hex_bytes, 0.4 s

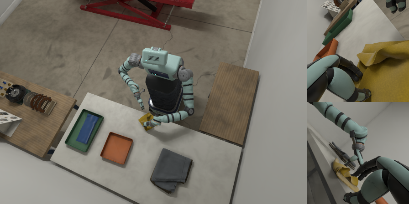R -255 1544 543, 22 75 -63, 24 -67 -71, 40, tips 12 13 105, 18 65 105, 4 66 105. L -208 1566 370, -2 100 0, 100 2 8, 28, tips 13 -17 105, 18 -57 105, 4 -57 105. Base. Camera 1580, -9 93 36, 99 10 0

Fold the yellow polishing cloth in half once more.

80080080080080080081280080080080080080080080080082C7B68087F7808AB1AE48008008008008008007FF80E802800800800
